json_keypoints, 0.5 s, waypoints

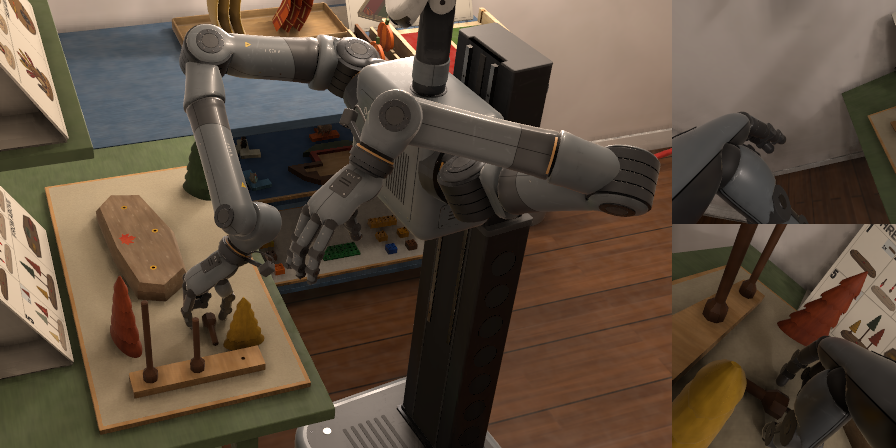R 482 -24 30, 0 1 -100, 99 -16 -1, 26, tips 17 17 123, 26 76 125, 6 44 75, -13 40 67. L 416 315 417, 0 0 -100, -96 -27 0, 96, tips 17 13 122, 29 -106 123, 6 -107 125, -18 -107 121. Camera 964 1304 1297, -40 -70 -59, -89 46 5
{"right": {"points": [482.6, -24.7, 150.0, 459.3, -19.8, 30.1, 504.9, -27.3, 29.8], "thumb": [16.5, 17.0, 123.5], "index": [26.1, 75.5, 124.7], "middle": [5.6, 43.8, 75.2], "ring": [-13.1, 40.3, 67.2]}, "left": {"points": [416.0, 314.4, 537.2, 360.4, 298.9, 417.0, 472.0, 330.5, 417.3], "thumb": [16.9, 12.6, 122.0], "index": [29.1, -106.0, 123.5], "middle": [5.6, -106.9, 124.6], "ring": [-18.0, -107.0, 121.0]}}

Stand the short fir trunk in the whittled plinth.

{"right": {"points": [482.7, -24.9, 150.1, 468.6, -21.5, 30.2, 495.8, -26.0, 30.0], "thumb": [17.2, 27.9, 123.0], "index": [25.3, 64.5, 124.3], "middle": [5.6, 43.9, 74.8], "ring": [-13.1, 39.7, 66.7]}, "left": {"points": [416.1, 314.2, 537.2, 360.5, 298.7, 417.0, 472.1, 330.3, 417.3]}}
